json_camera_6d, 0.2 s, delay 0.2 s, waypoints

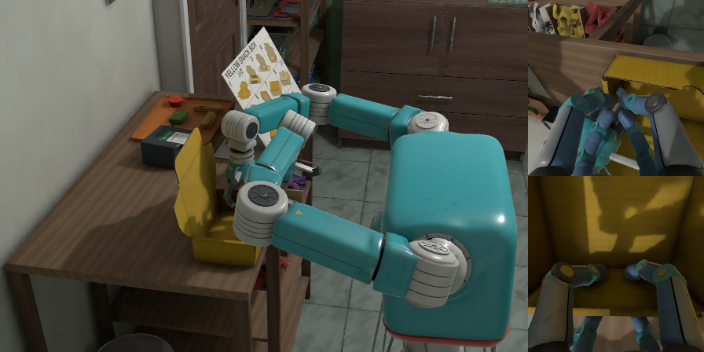R -51 67 1714, 2 86 51, -58 -40 71, 19, tips 0 -23 121, 22 0 121, 0 9 119, -8 0 119. L 10 24 1632, -27 58 77, 51 76 -40, 12, tips 0 14 123, 13 0 123, 0 -12 122, -13 0 122. Base. Camera 953, -2 -86 -51
{"right": {"position": [-0.051, 0.067, 1.714], "rotation": [-0.817, 0.308, -0.488, -0.576, -0.403, 0.711], "gripper": 0.019, "thumb": [0.000, -0.023, 0.121], "index": [0.022, 0.000, 0.121], "middle": [0.000, 0.009, 0.119], "ring": [-0.008, 0.000, 0.119]}, "left": {"position": [0.010, 0.024, 1.632], "rotation": [0.815, -0.285, 0.505, 0.512, 0.763, -0.396], "gripper": 0.012, "thumb": [0.000, 0.014, 0.123], "index": [0.013, 0.000, 0.123], "middle": [0.000, -0.012, 0.122], "ring": [-0.013, 0.000, 0.122]}, "base": [0.000, 0.000, 0.000]}

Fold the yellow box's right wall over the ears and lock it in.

{"right": {"position": [-0.042, 0.015, 1.683], "rotation": [-0.817, 0.308, -0.488, -0.576, -0.403, 0.711], "gripper": 0.053, "thumb": [0.000, -0.035, 0.122], "index": [0.035, 0.000, 0.123], "middle": [0.000, 0.032, 0.122], "ring": [-0.033, 0.000, 0.122]}, "left": {"position": [0.000, 0.048, 1.530], "rotation": [0.688, -0.389, 0.613, 0.667, 0.671, -0.324], "gripper": 0.038, "thumb": [0.000, 0.025, 0.123], "index": [0.025, 0.000, 0.123], "middle": [0.000, -0.025, 0.123], "ring": [-0.026, 0.000, 0.123]}, "base": [0.000, 0.000, 0.001]}
